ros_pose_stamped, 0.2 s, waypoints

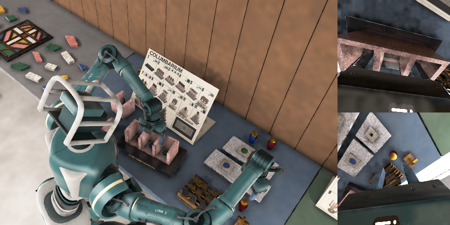R 489 -440 163, 0 0 -100, -26 -97 0, 51. L 343 10 92, 0 0 -100, 43 -90 0, 88. Base. Camera -144 -752 1308, 39 53 -75, 83 -56 4
right_pose: {position: {x: 0.4890, y: -0.4403, z: 0.1631}, orientation: {x: 0.991, y: -0.130, z: 0.000, w: 0.001}}
right_gripper: {position: 0.0508}
left_pose: {position: {x: 0.3428, y: 0.0101, z: 0.0923}, orientation: {x: -0.976, y: -0.219, z: 0.000, w: 0.001}}
left_gripper: {position: 0.0879}
base: {forward: 0.0000, left: 0.0000, turn_left: 0.000}

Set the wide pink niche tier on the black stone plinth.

right_pose: {position: {x: 0.4889, y: -0.4406, z: 0.1629}, orientation: {x: 0.991, y: -0.130, z: 0.000, w: 0.001}}
left_pose: {position: {x: 0.3428, y: 0.0101, z: 0.0963}, orientation: {x: -0.976, y: -0.219, z: 0.000, w: 0.001}}
left_gripper: {position: 0.0750}
base: {forward: 0.0000, left: -0.0001, turn_left: 0.000}
